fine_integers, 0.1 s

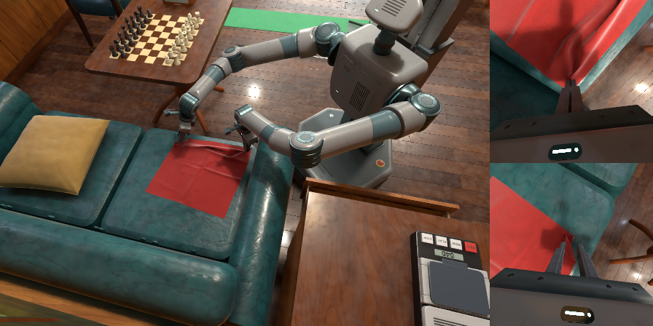R 792 -386 496, 33 -17 -93, -42 -91 2, 30. L 541 -166 468, 1 0 -100, 0 -100 0, 2. Camera 885 471 1604, -22 -44 -87, -85 52 -5
79172,-38598,49575,29194,-6419,5620,2999,54100,-16565,46755,31396,-20,79,181

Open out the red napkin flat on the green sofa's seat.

78883,-38398,50031,30204,-3108,5398,3600,54093,-16576,46747,31400,-11,81,0
